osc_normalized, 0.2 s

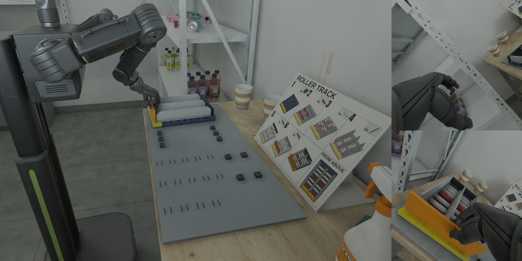R 381 27 79, 4 5 -100, 100 -5 4, 0, tips 13 34 104, 20 45 106, 6 46 105, -9 36 47, -18 35 43. L 378 436 279, 30 -1 -95, -95 1 -30, 63, tips 12 -1 104, 20 -77 105, 5 -77 106, -8 -34 56, -18 -33 50. Base. Camera 252 -1100 541, 25 85 -46, 96 -28 0

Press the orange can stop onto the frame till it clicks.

[0.006, 0.000, -0.002, 0.000, 0.000, 0.000, 1.00, 0.000, 0.000, 0.000, 0.000, 0.000, 0.000, 0.000, 0.000, 0.000, 0.000, 0.000, 0.000, 0.000, 0.000, 0.000, 0.000, 0.000, 0.000, 0.000, 0.000, 0.000, -0.57, 0.000, 0.000, 0.000, 0.000, 0.000, 0.000, 0.000, 0.000, 0.000, 0.000, 0.000, 0.000, 0.000, 0.000, 0.000, 0.000, 0.000, 0.000]
